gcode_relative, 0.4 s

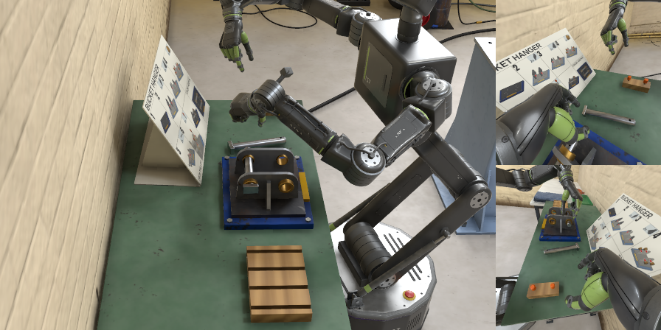R 427 -270 1021, -35 28 -89, 63 77 -1, 41, tips 15 8 124, 15 85 126, 6 44 74, -10 40 66, -22 39 60. L 502 38 1015, -28 -28 -92, -59 81 -6, 28, tips 15 -17 124, 15 -76 125, 6 -43 74, -10 -40 66, -22 -39 60. Base. Camera 1008 1538 2072, -25 -75 -61, -96 29 3

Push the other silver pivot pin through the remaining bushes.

T1 G91 G1 X-4.7 Y-25.3 Z12.4 A0.1 B-0.2 C-4.5 S41.4
T2 G91 G1 X-14.9 Y-31.9 Z-21.5 A2.7 B-2.3 C-14.7 S28.0
